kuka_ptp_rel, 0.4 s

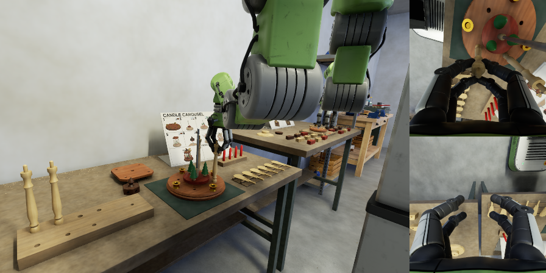R joints 70 -1 80 37 112 157 -47, 242 -630 1020, 0 0 -100, 0 100 0, 46, tips 18 -31 147, 18 31 146, -18 31 146, -18 -31 146. L joints -37 -3 64 48 127 139 -2, 449 -78 928, 0 0 -100, 97 25 0, 8, tips 18 12 146, 18 -11 146, -18 -6 143, -18 6 143. Torso joints 748. Base. Camera -99 512 1160, 71 -66 -22, -67 -74 5

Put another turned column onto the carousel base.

R: PTP_REL {A1 -0.15, A2 0.26, A3 -0.26, A4 -0.06, A5 -0.02, A6 -0.05, A7 0.17}
R: GRIP(46.9)
L: PTP_REL {A1 0.02, A2 0.48, A3 -1.96, A4 0.49, A5 1.26, A6 -1.72, A7 1.23}
L: GRIP(0.0)
